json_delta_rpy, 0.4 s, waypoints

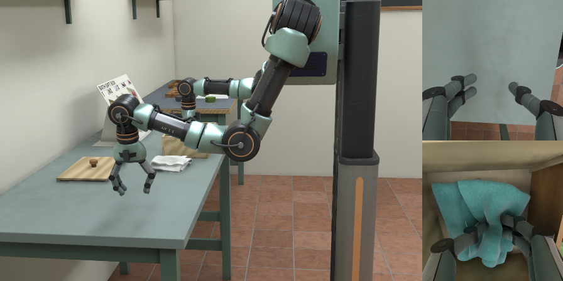R 475 -506 36, 0 -5 -100, -1 -100 5, 22, tips 0 -19 145, 12 20 146, -12 19 146. L 512 198 85, -1 -17 -98, -100 -1 1, 50, tips 0 34 146, 12 -33 147, -12 -33 147. Base. Camera 110 1551 563, 13 -96 -24, -99 -13 -2

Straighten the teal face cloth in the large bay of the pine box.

{"right": {"position": {"x": 0.4, "y": 4.8, "z": -1.6}, "rotation": {"roll": 0.0, "pitch": 0.1, "yaw": -0.5}, "grip": 0.28, "thumb": {"thumb_x": 0.0, "thumb_y": -9.2, "thumb_z": 1.0}, "index": {"index_x": 0.0, "index_y": 6.7, "index_z": 0.2}, "middle": {"middle_x": 0.0, "middle_y": 7.6, "middle_z": 0.1}}, "left": {"position": {"x": 0.2, "y": -0.2, "z": 0.1}, "thumb": {"thumb_x": 0.0, "thumb_y": 0.7, "thumb_z": 0.0}, "index": {"index_x": 0.0, "index_y": 0.4, "index_z": -0.1}, "middle": {"middle_x": 0.0, "middle_y": 0.4, "middle_z": -0.1}}, "base": {"forward": -0.1, "left": 0.2, "turn_left": 0.0}}
